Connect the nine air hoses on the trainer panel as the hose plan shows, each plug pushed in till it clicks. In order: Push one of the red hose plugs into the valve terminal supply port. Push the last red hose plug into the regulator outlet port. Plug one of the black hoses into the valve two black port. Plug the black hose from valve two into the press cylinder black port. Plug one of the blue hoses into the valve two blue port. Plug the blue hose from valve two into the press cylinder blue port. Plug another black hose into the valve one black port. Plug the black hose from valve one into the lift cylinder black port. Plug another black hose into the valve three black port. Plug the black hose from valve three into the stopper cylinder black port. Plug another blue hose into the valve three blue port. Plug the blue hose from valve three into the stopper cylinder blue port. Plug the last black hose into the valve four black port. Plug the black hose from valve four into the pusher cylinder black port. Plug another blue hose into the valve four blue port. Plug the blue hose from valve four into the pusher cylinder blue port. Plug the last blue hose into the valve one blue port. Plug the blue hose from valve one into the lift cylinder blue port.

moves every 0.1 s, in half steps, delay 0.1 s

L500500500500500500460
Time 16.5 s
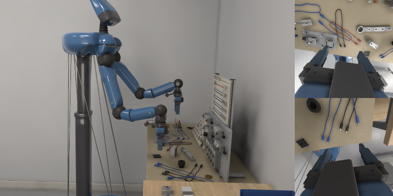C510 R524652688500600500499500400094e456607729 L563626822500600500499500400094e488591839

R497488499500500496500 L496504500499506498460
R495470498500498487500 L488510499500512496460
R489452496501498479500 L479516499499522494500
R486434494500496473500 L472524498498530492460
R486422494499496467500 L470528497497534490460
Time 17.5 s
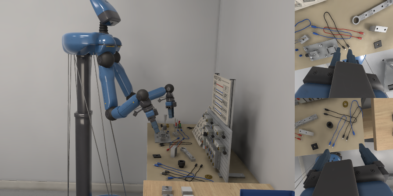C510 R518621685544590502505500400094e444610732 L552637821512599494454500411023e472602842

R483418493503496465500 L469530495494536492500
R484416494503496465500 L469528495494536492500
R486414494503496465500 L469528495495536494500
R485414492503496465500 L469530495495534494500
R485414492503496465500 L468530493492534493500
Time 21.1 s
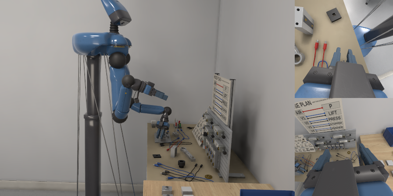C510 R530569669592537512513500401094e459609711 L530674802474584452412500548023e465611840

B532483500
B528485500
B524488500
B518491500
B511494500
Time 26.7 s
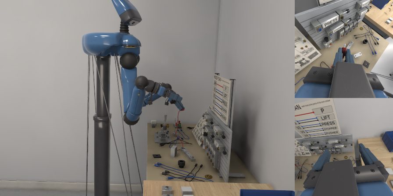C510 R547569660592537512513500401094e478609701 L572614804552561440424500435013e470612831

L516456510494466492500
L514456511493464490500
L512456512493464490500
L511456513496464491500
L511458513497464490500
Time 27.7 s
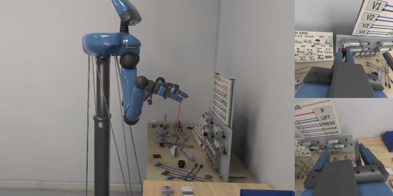C510 R547569660592537512513500401094e478609701 L579588811590542487485500401013e466612833

L504456518499464489500
L499454521499464489500
L494452525502464490500
L489450528504464489500
L485448529504464489500
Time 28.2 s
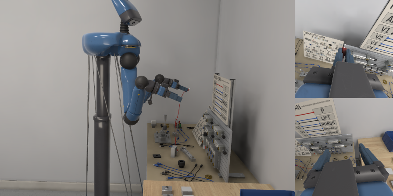C510 R547569660592537512513500401094e478609701 L579577816593534515516500401013e472612831

L485448532502464490500
L485446532503464492500
L484446530505464491500
L483448528506464490500
L485446523507464492500
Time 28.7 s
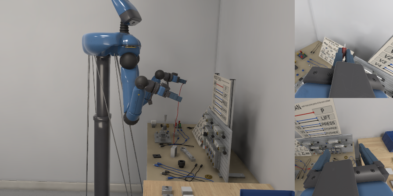C510 R547569660592537512513500401094e478609701 L574561825584523549551499414013e486611821

L486442520505464493500
L487428515506468495500
L489412514505474496500
L490402512502484499500
L491396509499494503500
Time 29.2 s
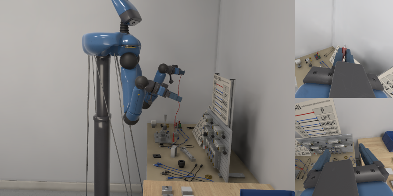C510 R547569660592537512513500401094e478609701 L571544829568517571572500431013e501605810

L493392508495502504500
L495394507495504503500
L497394504496506502500
L500398500497506504500
L501418497497504504500
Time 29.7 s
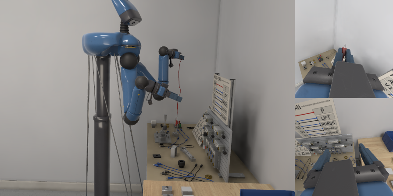C510 R547569660592537512513500401094e478609701 L569511831568522570572500430013e531576789

L501444497
L501470497498500501500
L501490497
hold
hold
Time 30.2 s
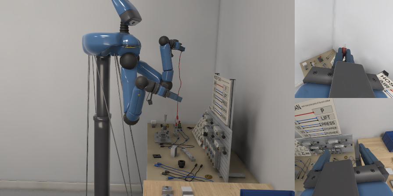C510 R547569660592537512513500401094e478609701 L570501830568524569571500429013e536566785

L500500500
hold
hold
hold
hold
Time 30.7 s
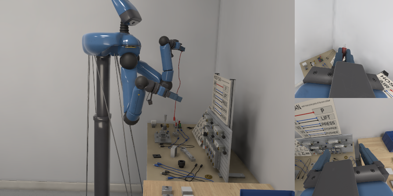C510 R547569660592537512513500401094e478609701 L570501830568524569571500429013e536566785

hold
L500500500
hold
hold
hold
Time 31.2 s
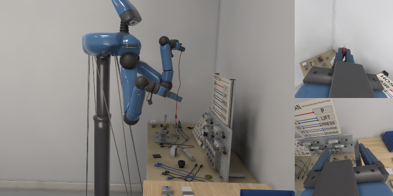C510 R547569660592537512513500401094e478609701 L570501830568524569571500429013e536567785

hold
hold
hold
hold
hold
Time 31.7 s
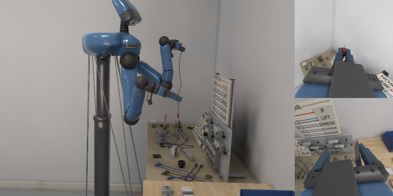C510 R547569660592537512513500401094e478609701 L570501830568524569571500429013e536567785

hold
hold
hold
hold
hold
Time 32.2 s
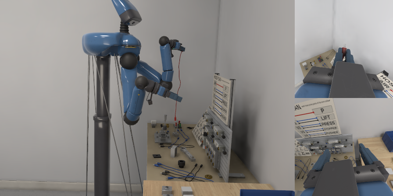C510 R547569660592537512513500401094e478609701 L570501830568524569571500429013e536567785

hold
hold
hold
hold
hold
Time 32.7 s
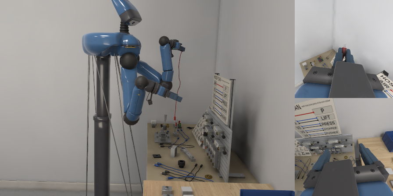C510 R547569660592537512513500401094e478609701 L570501830568524569571500429013e536567785

hold
hold
hold
hold
hold
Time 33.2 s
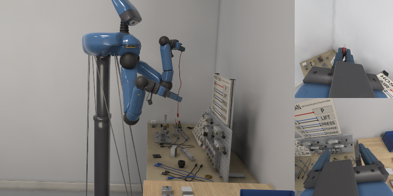C510 R547569660592537512513500401094e478609701 L570501830568524569571500429013e536567785

hold
hold
hold
hold
hold
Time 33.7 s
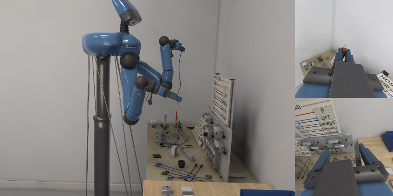C510 R547569660592537512513500401094e478609701 L570501830568524569571500429013e536567785

hold
hold
hold
hold
hold
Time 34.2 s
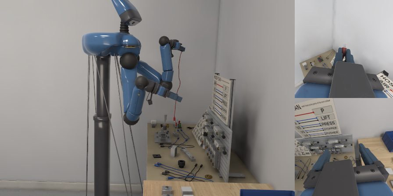C510 R547569660592537512513500401094e478609701 L570501830568524569571500429013e536567785

hold
hold
hold
hold
hold
